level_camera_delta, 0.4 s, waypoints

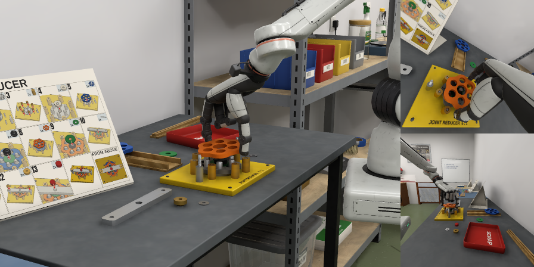R 63 415 1598, 0 100 0, -68 0 74, 69, tips 22 4 177, 22 126 178, 9 63 89, -14 60 80, -31 59 73. Base. Camera 501, 0 24 97, 100 0 0

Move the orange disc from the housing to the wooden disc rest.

R482474509500480500486t501525500i502472499m500501500r500501498l500500500 B500500500
